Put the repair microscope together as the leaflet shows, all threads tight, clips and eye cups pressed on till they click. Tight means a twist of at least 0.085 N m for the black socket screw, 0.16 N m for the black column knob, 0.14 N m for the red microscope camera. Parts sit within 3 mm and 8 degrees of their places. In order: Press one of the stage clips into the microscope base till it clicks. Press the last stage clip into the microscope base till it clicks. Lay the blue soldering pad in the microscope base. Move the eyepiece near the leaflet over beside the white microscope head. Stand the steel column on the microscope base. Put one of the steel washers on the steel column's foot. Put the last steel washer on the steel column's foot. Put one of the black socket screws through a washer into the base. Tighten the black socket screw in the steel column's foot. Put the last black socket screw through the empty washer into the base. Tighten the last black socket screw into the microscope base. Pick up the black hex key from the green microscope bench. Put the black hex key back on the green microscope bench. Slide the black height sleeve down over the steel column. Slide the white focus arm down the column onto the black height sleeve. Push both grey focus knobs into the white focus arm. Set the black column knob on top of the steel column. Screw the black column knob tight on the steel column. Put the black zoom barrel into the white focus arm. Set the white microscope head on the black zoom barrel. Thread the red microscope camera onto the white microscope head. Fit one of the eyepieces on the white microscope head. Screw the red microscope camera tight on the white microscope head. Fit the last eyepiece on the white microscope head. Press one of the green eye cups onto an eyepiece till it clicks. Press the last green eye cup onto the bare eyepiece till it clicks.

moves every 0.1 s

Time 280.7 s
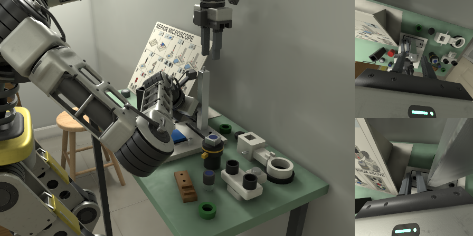C526 R512613474547570555577498436014e484576372 L521562465500600500548500412040e458512499

R500500500500512500500
R501500499500516500500
R501500499500519500500e494511520
R501500499500520500500
R500500499500519500500
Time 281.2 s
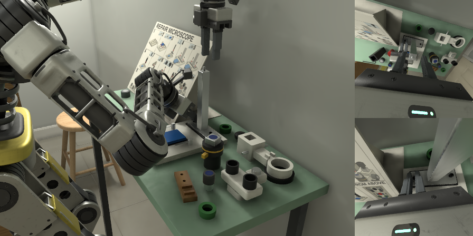C526 R513613473561570538554498416009e481581381 L521562465500600500548500412040e458512499

R500500499500519500500
R500500499500519500500
R500500499500517500500
R500500500500514501500
R500500500500508501500
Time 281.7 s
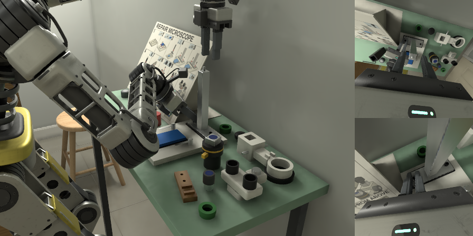C526 R513613473570570516524498403009e476586393 L521562465500600500548500412040e458512499

hold
hold
R500500501501494500515
R499500501501487500505
R499500501500483500500e510492478
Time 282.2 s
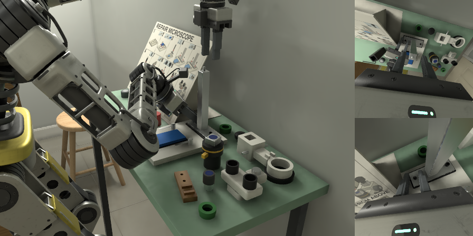C526 R513613473569570521530499405024e477586390 L521562465500600500548500412040e458512499

R500500501500481500500
R500500501500481500500
R499500501500481500500
R499500501500481500500
R500500501500481500500
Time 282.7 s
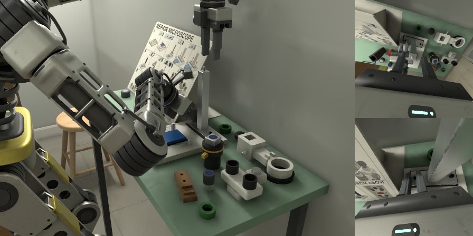C526 R512613474557570543562498421014e481580378 L521562465500600500548500412040e458512499

R500500501500482500500
R500499500501485500500
R499500500501491500500
R500500500500497500500
hold
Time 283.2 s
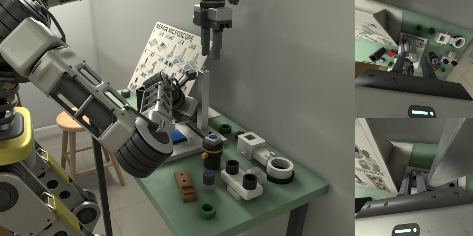C526 R512613474546569555577498437014e484576371 L521562465500600500548500412040e458512499

hold
R500500500500507500486
R500500500500513500500e496508512
R500500499500516500500
R501500499500518500500
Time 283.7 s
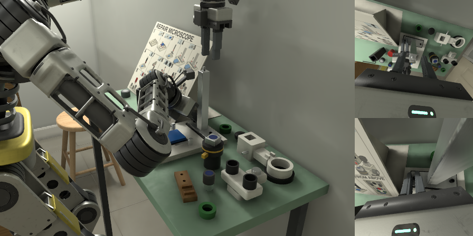C526 R513613474555570547566498425008e482579376 L521562465500600500548500412040e458512499

R501500499500520500500
R501500499500520500500
R500500499500519500500
R500500499500519500500
R500500499500517500500e494505522
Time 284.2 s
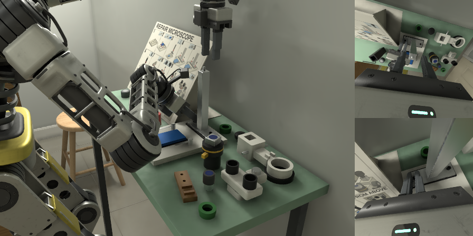C526 R513613473568570524535498406008e477585388 L521562465500600500548500412040e458512499

R500500500501514500500e496503518
R500500500501509501500
hold
hold
R500500501500494500514
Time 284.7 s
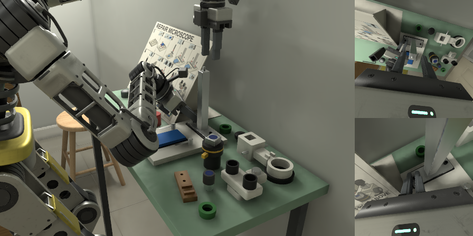C526 R513613473570570514522499402008e476586393 L521562465500600500548500412040e458512499

R500500501500487500505
R500500501500483500500
R500500501500481500500
R499500501500481500500
R499500501500481500500e510488476
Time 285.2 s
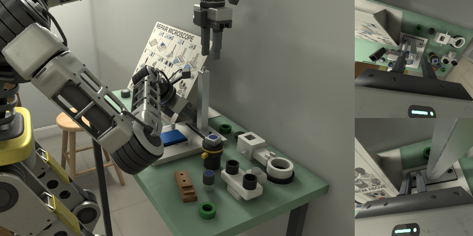C526 R513613473562570535550498413013e479583383 L521562465500600500548500412040e458512499

R499500501500481500500e511486477
R500500501500481500500
R500500501500482500500
R499500500501485500500
R499500500501491500500
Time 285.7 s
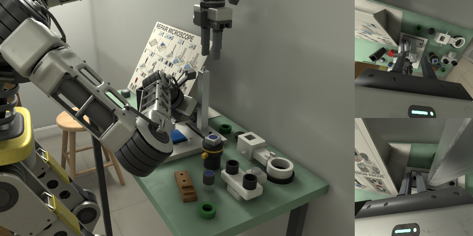C526 R512613474548570554575498434013e484576372 L521562465500600500548500412040e458512499

hold
hold
R501500500500507500487
R501500499500513500500
R500501499500516500500
